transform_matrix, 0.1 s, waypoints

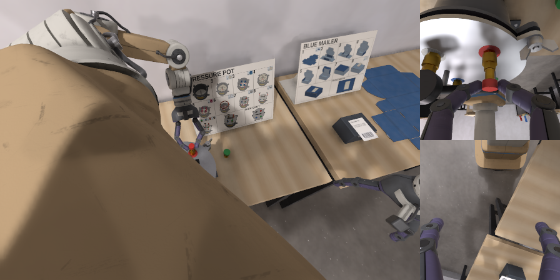R 399 -93 339, 0 0 -100, 0 100 0, 126, tips 0 -74 146, 0 74 147. L 176 351 212, -25 -62 -75, 93 -36 -1, 19, tips 0 18 145, 0 -17 147. Base. Head 55 60. Camera 53 58 793, 29 41 -87, 82 -57 0
right matrix: -1.000 0.000 -0.002 0.399 0.000 1.000 -0.002 -0.093 0.002 -0.002 -1.000 0.339; gripper: 0.126; thumb: 0.000 -0.074 0.146; index: 0.000 0.074 0.147
left matrix: 0.259 0.933 -0.248 0.176 0.700 -0.358 -0.617 0.351 -0.665 -0.014 -0.747 0.212; gripper: 0.019; thumb: 0.000 0.018 0.145; index: 0.000 -0.017 0.147
base: 0.000 0.000 0.000
head: 0.959 1.046

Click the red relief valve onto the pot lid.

right matrix: -1.000 0.000 -0.001 0.398 0.000 1.000 -0.001 -0.093 0.001 -0.001 -1.000 0.339
left matrix: 0.259 0.934 -0.247 0.176 0.700 -0.358 -0.618 0.351 -0.665 -0.013 -0.747 0.213; gripper: 0.046; thumb: 0.000 0.033 0.146; index: 0.000 -0.034 0.147
base: 0.001 0.000 0.000
head: 0.954 1.046
